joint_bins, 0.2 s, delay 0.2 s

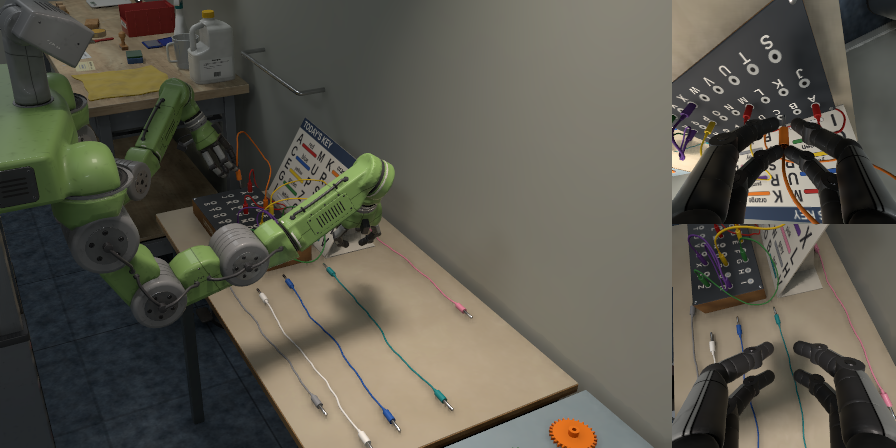R joints -1 27 62 27 81 -132 75, 650 -58 190, 13 52 -85, 97 -24 0, 21, tips 18 -18 146, 18 18 147, -18 18 147, -18 -19 146. L joints 45 14 61 45 86 -140 -97, 544 482 152, 45 -26 -86, 50 87 0, 12, tips 18 15 147, 18 -13 146, -18 -8 147, -18 8 147. Torso joints 629. Base. Camera -61 -1358 1051, 40 78 -49, 89 -45 1

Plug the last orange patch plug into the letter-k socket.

128 128 128 128 128 128 128 42 128 128 128 128 128 128 128 128 128 128 128 128 126 125 126 132 119 127 126 23 128 128 128 128 128 128 128 128 128 128 128 128 128 128 128 128
